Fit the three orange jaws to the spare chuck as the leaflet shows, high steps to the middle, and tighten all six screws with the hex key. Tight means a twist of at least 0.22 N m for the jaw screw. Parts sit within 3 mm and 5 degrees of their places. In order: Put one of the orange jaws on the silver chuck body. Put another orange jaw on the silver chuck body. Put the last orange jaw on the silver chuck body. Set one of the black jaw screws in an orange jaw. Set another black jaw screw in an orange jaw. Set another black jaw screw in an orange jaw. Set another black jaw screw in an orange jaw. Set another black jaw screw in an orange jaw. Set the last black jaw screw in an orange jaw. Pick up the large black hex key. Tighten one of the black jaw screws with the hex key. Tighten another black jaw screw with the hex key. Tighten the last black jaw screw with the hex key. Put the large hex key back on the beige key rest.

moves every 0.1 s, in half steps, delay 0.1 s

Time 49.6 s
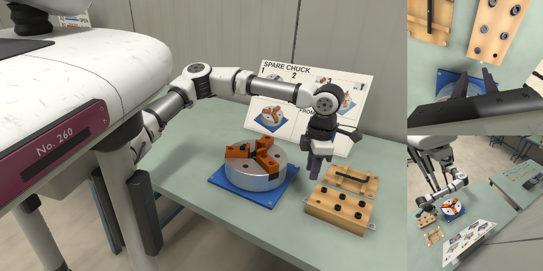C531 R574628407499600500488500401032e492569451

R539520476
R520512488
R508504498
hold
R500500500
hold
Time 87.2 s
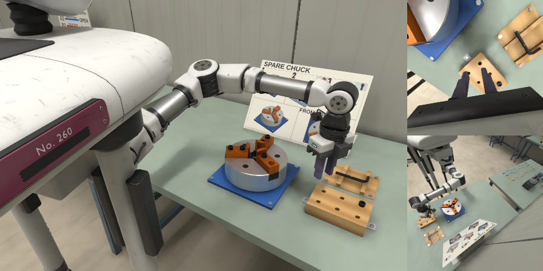C531 R580625401500600500592500540029e500566444

R581528453
R569526458
R553518470
R534512480
R519506490
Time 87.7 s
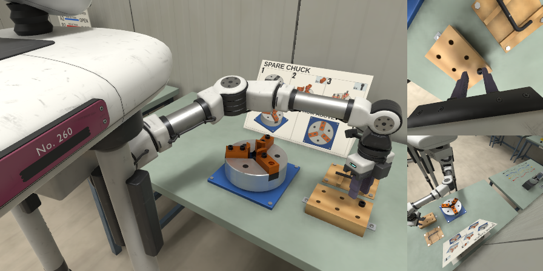C531 R600632389500600500592500540032e517573425

hold
hold
R500500500
hold
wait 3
R500504500
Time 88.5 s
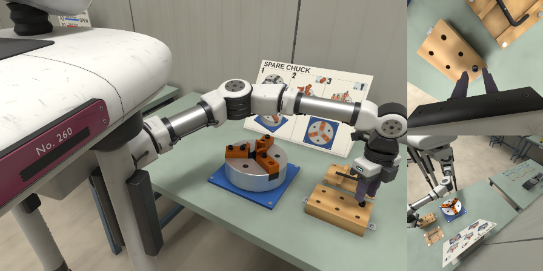C531 R602632388500600500592499540032e518573424

R500510500499500502496
R500518500
R500524500500500500493
R500524500
R500520500498500499494
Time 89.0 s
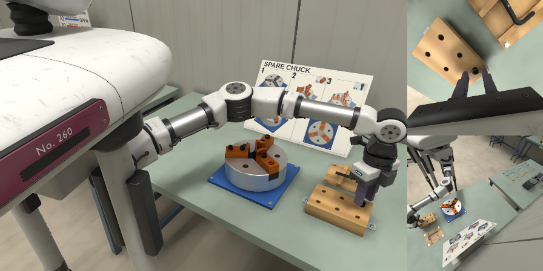C531 R602637388500600500592500540025e518575424

R500514500
R500508500
hold
hold
R500500500500500500476
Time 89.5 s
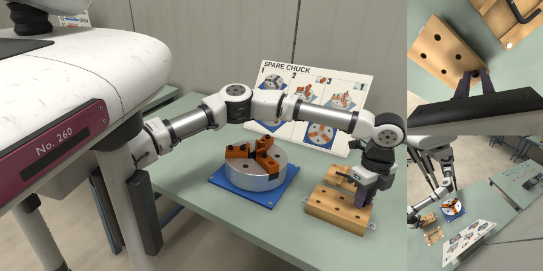C531 R602639388500600499592500540024e518576425

hold
hold
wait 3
R500488500
R500474500
R500452500
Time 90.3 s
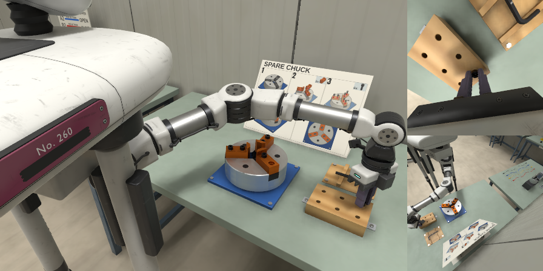C531 R602637388500600499592500540015e518576424

R500432500
R496422503
R487424507
R468438516
R447452525
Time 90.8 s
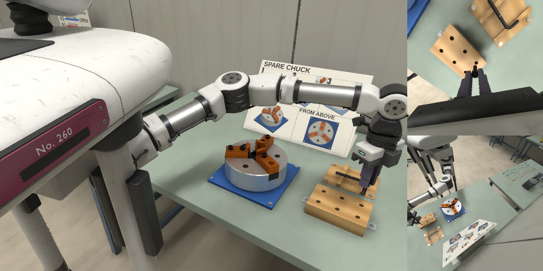C531 R600620389501600499592500540015e516568424

R427468537
R414480544501500503500
R407486547e427486574
R406488546
R406490546
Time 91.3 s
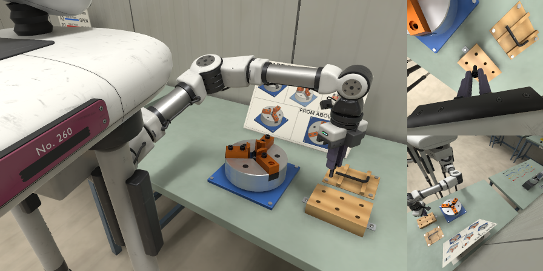C531 R579613399500600500592500540015e501560441

R406492546
R406496546
R407498547
R418498541
R431498533
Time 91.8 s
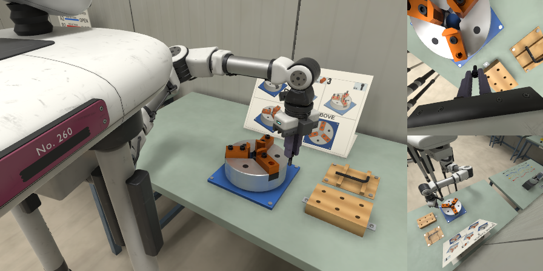C531 R552611412500600500591500540015e473557457

R452500524e452506521
R471500516
R487502507
R495500502
hold
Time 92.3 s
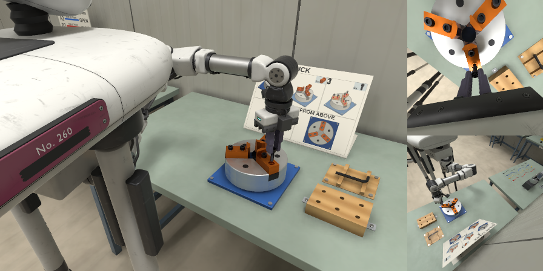C531 R545611416500600500592500540015e466557460

R500500500
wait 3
R500502500
R500506500
R500512500
R501518498
R501524498
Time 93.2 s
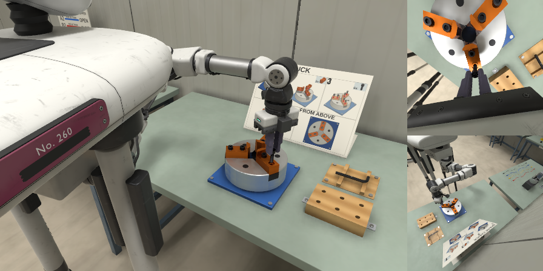C531 R545612416500600500592500540015e466558460

R500526500501500498500
R500526500
R500524500
R500522500
R500518500
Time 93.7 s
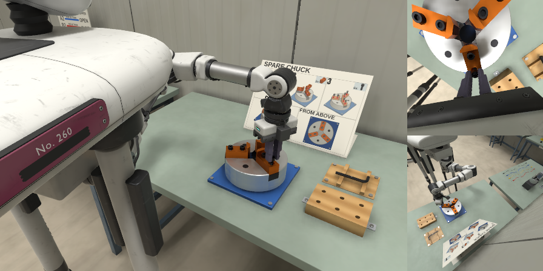C531 R545619416500600500592500540015e466560461

R500512500
R500506500
hold
hold
R502504501500500500511
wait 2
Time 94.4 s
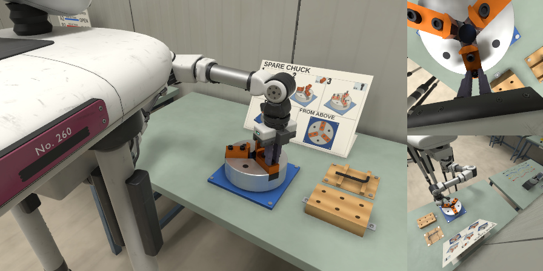C531 R545621416500600500592500540015e466561462

hold
hold
hold
R498494499
R498484499
R500470500500502500503
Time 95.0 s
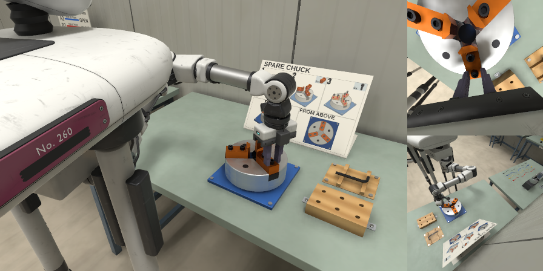C531 R545621416500600500592500540026e466561462

R504458500500504500500
R509458500499510502500
R516474500498520503500
R523494499499528506500
R528506499498534508500
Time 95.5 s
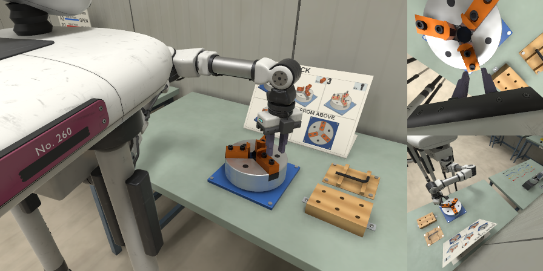C531 R547613416499600499595502530029e468558460

R530512499498536508500
R530514500499538506500
R530514500501538507500e541522488
R530514500501536507500
R531514501501536507500
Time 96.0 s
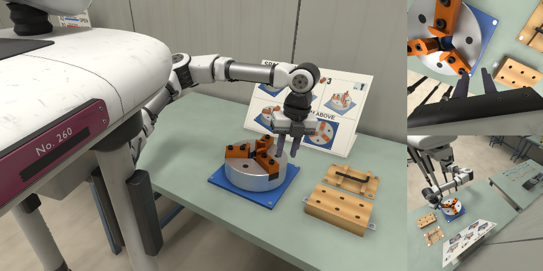C531 R556616416490600500599510493029e481564456

R531514501501538507500
R531514501502538505500
R531512501503538506500
R531512501503536506500
R531514501503536506500
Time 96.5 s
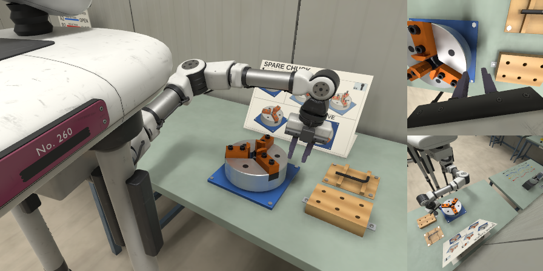C531 R564619416485599506592516463029e489566452

R530514503504538505500
R531514501504538505500
R531512501504536505500e531496474
R533512502506536506500e528484470
R532512504506538506500e528486470
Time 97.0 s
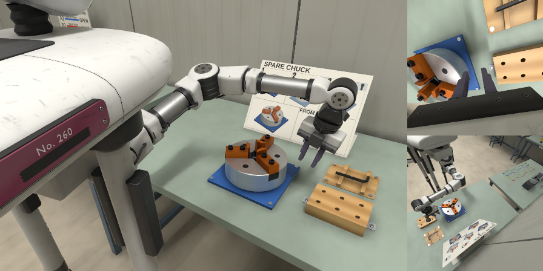C531 R573623417483597516571523433029e500567444

R533512502506538506500
R533514502505536503500
R533514502505536503500
R533514502507538504500
R535512503508538502500
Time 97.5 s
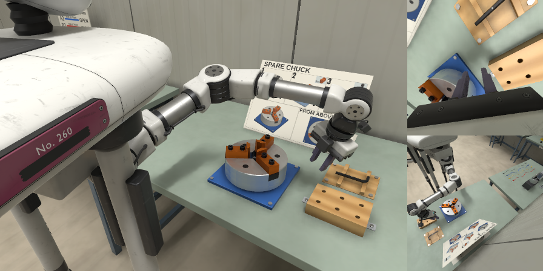C531 R582627417486595526542530415029e506567438

R535512503508538502500
R535512503506538501500
R536514502506538501497
R535514503507536499500
R534512501507536499500
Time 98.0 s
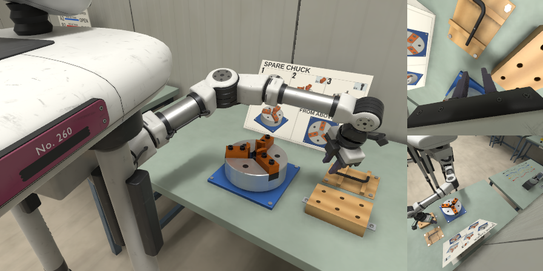C531 R591630418495593536510536407029e510569433

R536512502507538499500
R537514500507538499500
R537514500508538498500
R536512502508536498500
R536512502508536498500
